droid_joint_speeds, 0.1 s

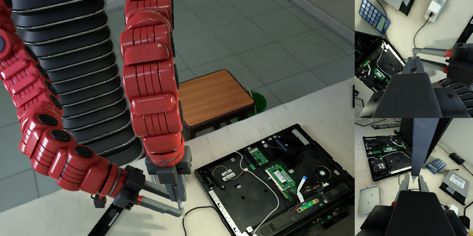R joints 13 13 -13 17 31 -25 -65, 739 75 119, 47 73 -49, 86 -50 9, 24. L joints 19 32 -21 1 -5 -30 -8, 738 79 162, 15 8 -98, -49 -86 -15, 10. Torso joints 648. Camera 1018 -49 763, -60 27 -75, 43 91 -1

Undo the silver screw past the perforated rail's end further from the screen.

[0.26, -0.02, -0.12, -0.04, 0.13, 0.05, 0.45, 0.70, 0.21, -0.03, 0.00, 0.06, 0.14, -0.08, -0.22, 1.00, 0.000]
